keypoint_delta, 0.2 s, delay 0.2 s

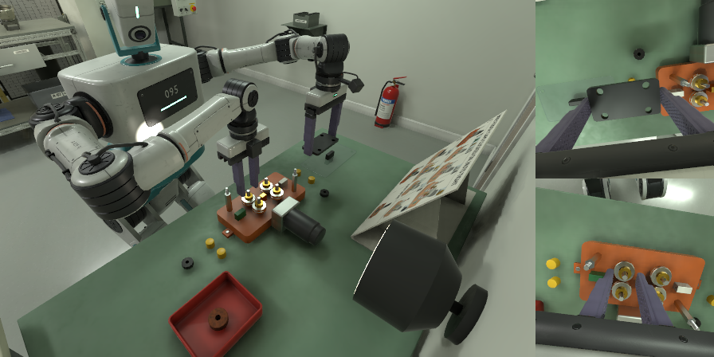R -59 484 551, 0 100 1, 69 -1 73, 38. L 154 429 687, 0 100 0, -69 0 -73, 111. Base. Camera 575, -1 64 77, 100 1 0

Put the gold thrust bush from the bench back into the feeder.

R491453476 L499500499506500506493500492 B500500500
